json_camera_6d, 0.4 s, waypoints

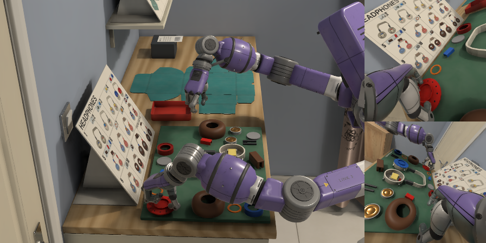R 58 -42 1920, 3 87 48, -45 45 -78, 32, tips 15 14 108, 16 79 109, 6 44 74, -10 41 66. L -60 240 1575, 2 88 48, 86 23 -46, 31, tips 15 -15 108, 16 -79 108, 7 -43 74, -10 -40 66. Base. Camera 988, -3 -87 -48
{"right": {"position": [0.058, -0.042, 1.920], "rotation": [0.894, 0.190, -0.405, -0.447, 0.446, -0.776], "gripper": 0.032, "thumb": [0.015, 0.014, 0.108], "index": [0.016, 0.079, 0.109], "middle": [0.006, 0.044, 0.074], "ring": [-0.010, 0.041, 0.066]}, "left": {"position": [-0.060, 0.240, 1.575], "rotation": [0.514, -0.425, 0.745, 0.857, 0.231, -0.460], "gripper": 0.031, "thumb": [0.015, -0.015, 0.108], "index": [0.016, -0.079, 0.108], "middle": [0.007, -0.043, 0.074], "ring": [-0.010, -0.040, 0.066]}, "base": [0.000, 0.000, 0.000]}

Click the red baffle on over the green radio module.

{"right": {"position": [0.058, -0.041, 1.920], "rotation": [0.894, 0.190, -0.405, -0.447, 0.446, -0.776], "gripper": 0.032, "thumb": [0.015, 0.014, 0.108], "index": [0.015, 0.079, 0.108], "middle": [0.006, 0.044, 0.074], "ring": [-0.010, 0.041, 0.066]}, "left": {"position": [-0.060, 0.241, 1.575], "rotation": [0.515, -0.425, 0.745, 0.857, 0.228, -0.462], "gripper": 0.028, "thumb": [0.016, -0.017, 0.107], "index": [0.017, -0.074, 0.108], "middle": [0.007, -0.043, 0.074], "ring": [-0.010, -0.040, 0.065]}, "base": [0.000, 0.000, 0.000]}
